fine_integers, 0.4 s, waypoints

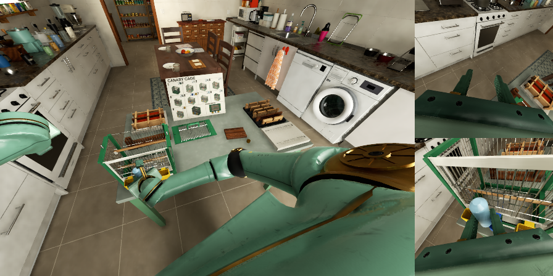R 503 50 143, 80 21 -56, 26 -97 1, 27. L 623 257 374, 71 41 -57, 50 -86 1, 50. Base. Head -33 47. Camera 103 -43 696, 57 -36 -74, -54 -84 0
50256,5044,14340,-26490,-3574,-14114,2714,62346,25739,37385,-25023,-6795,-13140,4969,0,0,0,-5678,8266

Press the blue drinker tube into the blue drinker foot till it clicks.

50604,3079,13173,-26399,-3565,-14268,1749,62342,25763,37383,-25019,-6803,-13135,4969,-29,-12,0,-5669,8264
